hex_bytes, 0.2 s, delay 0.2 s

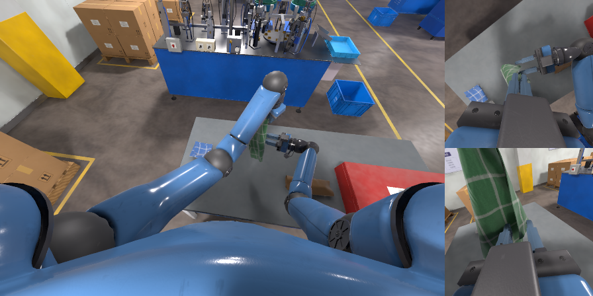R 239 666 481, -89 17 43, 43 0 90, 33. L 223 509 477, 24 95 21, 59 3 -80, 6. Base. Head 0 58. Camera 1682, 0 85 53, 100 0 0

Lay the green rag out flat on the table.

800800800800800800FFF800800800800800800F71800800800800800
